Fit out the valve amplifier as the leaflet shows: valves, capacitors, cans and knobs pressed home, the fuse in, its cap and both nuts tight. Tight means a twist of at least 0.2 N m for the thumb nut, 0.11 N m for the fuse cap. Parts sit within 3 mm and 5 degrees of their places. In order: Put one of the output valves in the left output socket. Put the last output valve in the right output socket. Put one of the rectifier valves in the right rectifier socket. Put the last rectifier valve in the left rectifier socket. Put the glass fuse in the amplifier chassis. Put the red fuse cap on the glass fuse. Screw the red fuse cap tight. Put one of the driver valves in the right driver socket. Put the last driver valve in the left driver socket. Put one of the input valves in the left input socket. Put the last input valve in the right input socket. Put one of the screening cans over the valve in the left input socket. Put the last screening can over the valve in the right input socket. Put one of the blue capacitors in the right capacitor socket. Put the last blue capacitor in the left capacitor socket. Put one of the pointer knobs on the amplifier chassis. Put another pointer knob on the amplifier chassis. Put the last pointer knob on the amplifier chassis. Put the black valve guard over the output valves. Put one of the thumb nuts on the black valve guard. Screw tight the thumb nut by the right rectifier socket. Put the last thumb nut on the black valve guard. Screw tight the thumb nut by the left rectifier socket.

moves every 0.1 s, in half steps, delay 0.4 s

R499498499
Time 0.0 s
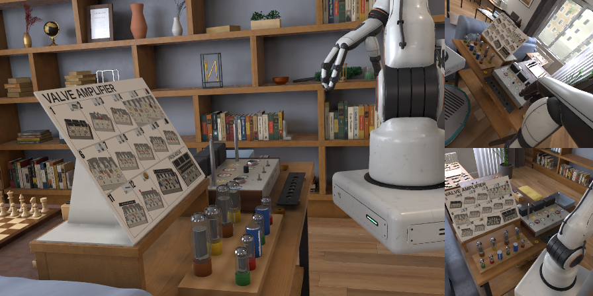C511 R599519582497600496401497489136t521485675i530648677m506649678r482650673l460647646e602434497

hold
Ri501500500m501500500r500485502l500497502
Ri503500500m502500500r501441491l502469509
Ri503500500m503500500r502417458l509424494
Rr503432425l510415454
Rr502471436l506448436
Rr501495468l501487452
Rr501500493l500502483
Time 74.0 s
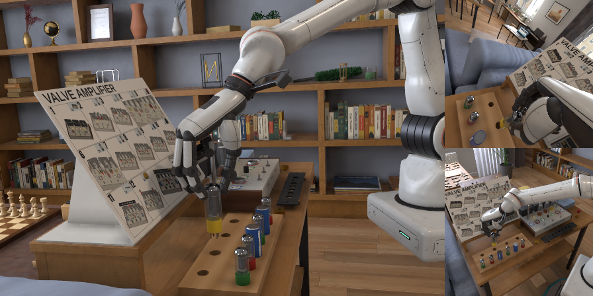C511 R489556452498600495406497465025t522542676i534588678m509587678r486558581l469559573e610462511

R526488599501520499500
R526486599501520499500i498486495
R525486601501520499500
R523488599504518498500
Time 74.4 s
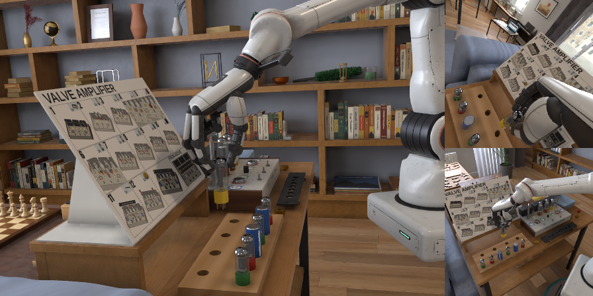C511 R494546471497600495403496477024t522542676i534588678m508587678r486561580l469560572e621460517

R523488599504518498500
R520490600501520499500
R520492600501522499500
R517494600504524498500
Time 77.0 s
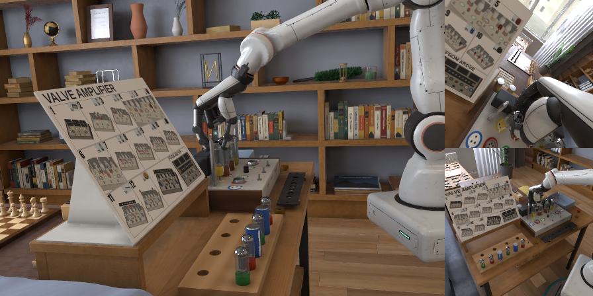C511 R490553549496600498406497534024t522542676i533588678m508587678r486561580l469560572e622460521

R503504500
R503506500
R500508500t501523493i498489497m500488495
R501510501t501526492i498488496m500487494
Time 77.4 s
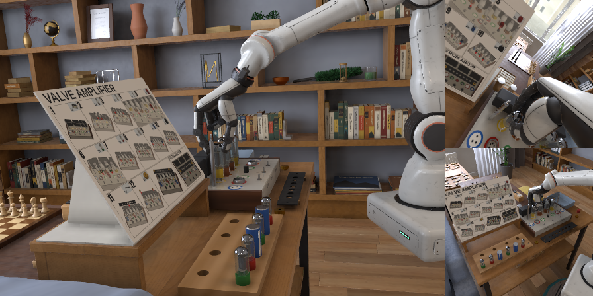C511 R490554548496600498406497534024t522542676i533588678m508587678r486561580l469560572e622460521

R501510501t502529491i498486496m500485494
R501508501
R501508499
hold
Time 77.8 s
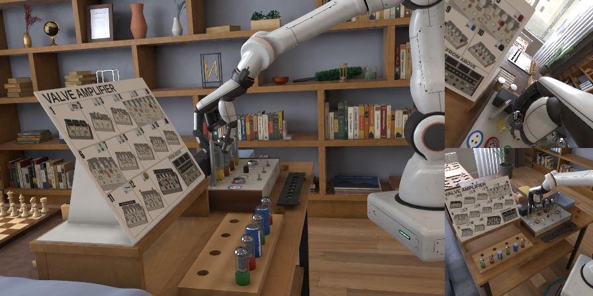C511 R490555549496600498406497534024t522542676i533588678m508587678r486561580l469560572e621460521

hold
hold
R501510501
R504514501
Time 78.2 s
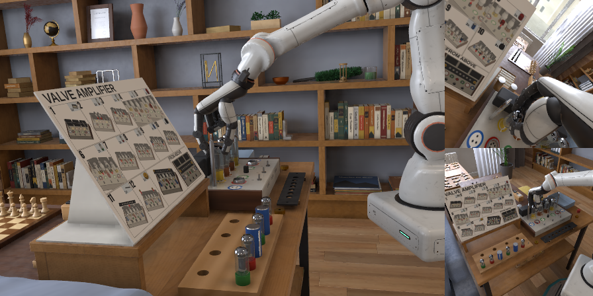C511 R490556548496600498406496534024t522542676i534587678m509587678r486561580l469560572e621460521

R504516501
R503518500499500499500
R503520500
R503522500
R503522500
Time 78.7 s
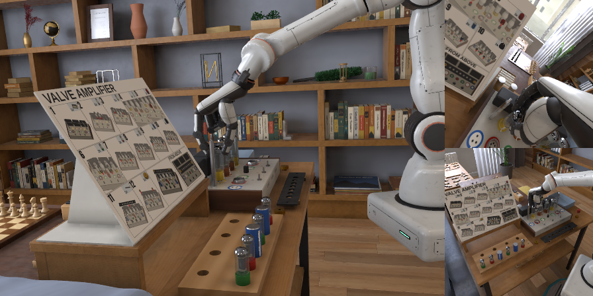C511 R490556549495600498406496534024t521542676i534587678m509587678r486561580l469560572e621460521

R504520498
R506524500
R504526501
hold
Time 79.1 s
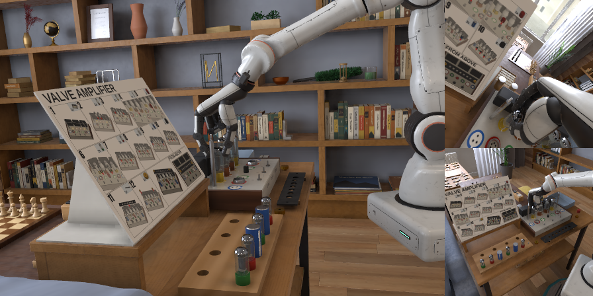C511 R490557549495600498406496534024t521542676i534587678m509587678r486561580l469560572e621460521

hold
R503526500
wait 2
R504518501
R504512501
R503506503
R504500501
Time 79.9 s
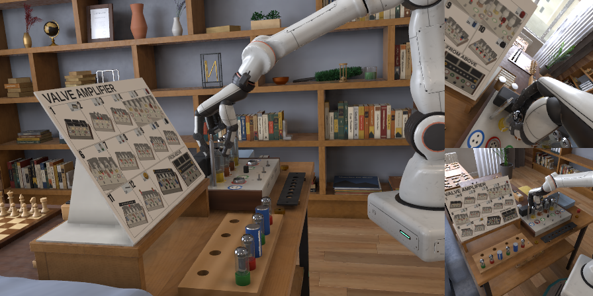C511 R490558548495600498406496534024t521542676i534587678m509586678r486561580l469560572e621460521

R503498500
R501496501
R501494501
Rt502526492i498488496m499487494
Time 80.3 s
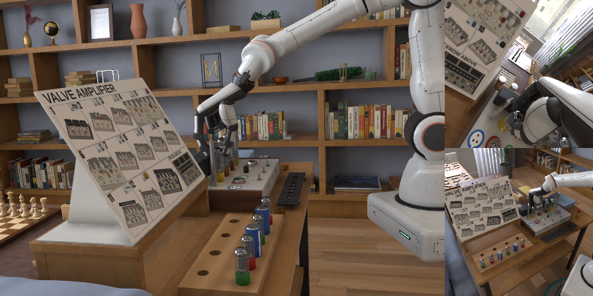C511 R490557549496600498406497534024t522542676i534587678m509587678r486561580l469560572e621460521

Rt503529490i498487495m499485493
hold
Rt502522494i498490497m500489496
R503496500t500507498i499497499m500496498
R503498500t500499500i500501500m500501500
Rt500499500i500501500m500501500
R500500500t500498500i500501500m500502500
Rt500498500i500502500m500502500
Rt500495500i499507500m500507500r500499502l500499502
